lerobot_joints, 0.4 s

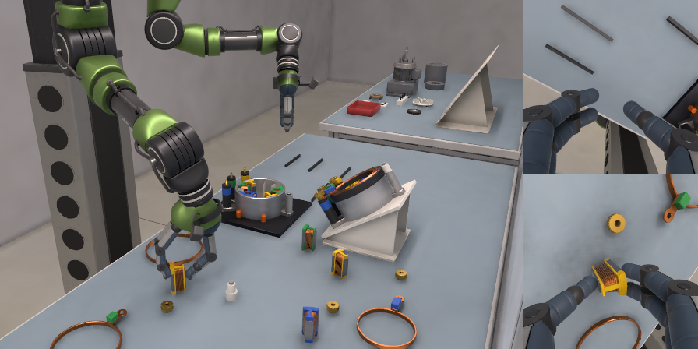R joints 34 -16 90 19 -65 112, 283 -370 847, -30 -16 -94, -84 -42 34, 26, tips 0 -23 145, 12 20 147, -12 20 147. L joints 22 -14 105 40 -96 83, 362 258 951, 0 0 -100, 22 -98 0, 26, tips 0 22 146, 12 -21 147, -12 -21 147. Torso joints 841. Base. Camera 623 -1099 1365, -22 90 -38, 97 24 0
{"right_j1.pos": 34.2, "right_j2.pos": -15.5, "right_j3.pos": 89.6, "right_j4.pos": 19.2, "right_j5.pos": -64.9, "right_j6.pos": 112.1, "right_grip.pos": 21, "right_thumb_x.pos": 0.0, "right_thumb_y.pos": -23.0, "right_thumb_z.pos": 145.3, "right_index_x.pos": 11.5, "right_index_y.pos": 19.6, "right_index_z.pos": 146.9, "right_middle_x.pos": -11.5, "right_middle_y.pos": 20.4, "right_middle_z.pos": 146.7, "left_j1.pos": 22.0, "left_j2.pos": -14.3, "left_j3.pos": 104.6, "left_j4.pos": 39.8, "left_j5.pos": -96.3, "left_j6.pos": 83.0, "left_grip.pos": 20, "left_thumb_x.pos": 0.0, "left_thumb_y.pos": 22.1, "left_thumb_z.pos": 145.5, "left_index_x.pos": 11.5, "left_index_y.pos": -20.8, "left_index_z.pos": 146.7, "left_middle_x.pos": -11.5, "left_middle_y.pos": -20.6, "left_middle_z.pos": 146.6, "t1.pos": 841.3, "forward.pos": 0.0, "left.pos": 0.0, "turn_left.pos": 0.0}

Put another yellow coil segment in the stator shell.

{"right_j1.pos": 34.2, "right_j2.pos": -15.5, "right_j3.pos": 89.5, "right_j4.pos": 19.2, "right_j5.pos": -64.9, "right_j6.pos": 112.1, "right_grip.pos": 6, "right_thumb_x.pos": 0.0, "right_thumb_y.pos": -0.8, "right_thumb_z.pos": 136.1, "right_index_x.pos": 11.5, "right_index_y.pos": 3.1, "right_index_z.pos": 140.2, "right_middle_x.pos": -11.5, "right_middle_y.pos": 3.3, "right_middle_z.pos": 140.2, "left_j1.pos": 22.0, "left_j2.pos": -14.3, "left_j3.pos": 104.6, "left_j4.pos": 39.8, "left_j5.pos": -96.3, "left_j6.pos": 83.0, "left_grip.pos": 20, "left_thumb_x.pos": 0.0, "left_thumb_y.pos": 22.1, "left_thumb_z.pos": 145.5, "left_index_x.pos": 11.5, "left_index_y.pos": -20.9, "left_index_z.pos": 147.1, "left_middle_x.pos": -11.5, "left_middle_y.pos": -20.7, "left_middle_z.pos": 147.2, "t1.pos": 841.3, "forward.pos": 0.1, "left.pos": 0.1, "turn_left.pos": 0.0}
